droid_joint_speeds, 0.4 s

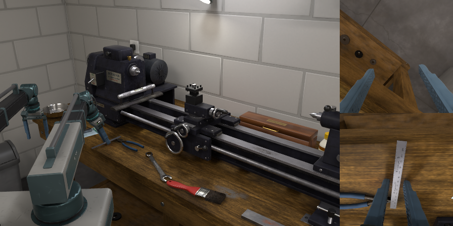R joints -5 93 97 -18 -79 59, 690 -183 17, 21 -28 -94, 79 61 0, 24. L joints 0 144 198 0 -90 0, 793 170 1, 0 0 -100, 0 100 0, 80. Torso joints 571. Camera -710 -479 715, 93 0 -38, -2 -100 -3

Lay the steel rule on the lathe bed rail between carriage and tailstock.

[0.00, 0.000, 0.000, 0.00, 0.00, 0.00, 0.87, 0.00, 0.000, 0.000, 0.00, 0.00, 0.00, 0.00, 0.000]
